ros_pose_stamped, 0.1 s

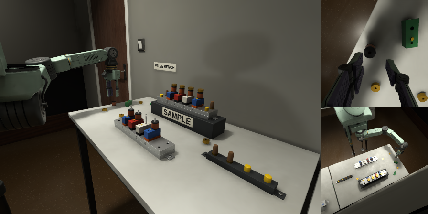R 675 389 932, -1 -2 -100, 48 -88 1, 40. Base. Camera 249 -551 1175, 63 71 -32, 75 -66 1
pose: {position: {x: 0.6754, y: 0.3892, z: 0.9317}, orientation: {x: 0.969, y: 0.248, z: -0.006, w: 0.007}}
gripper: {position: 0.0402}
base: {forward: 0.0000, left: 0.0000, turn_left: 0.000}

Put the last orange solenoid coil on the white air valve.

pose: {position: {x: 0.6807, y: 0.4055, z: 0.9148}, orientation: {x: 0.966, y: 0.257, z: 0.001, w: -0.002}}
base: {forward: 0.0001, left: -0.0001, turn_left: 0.000}
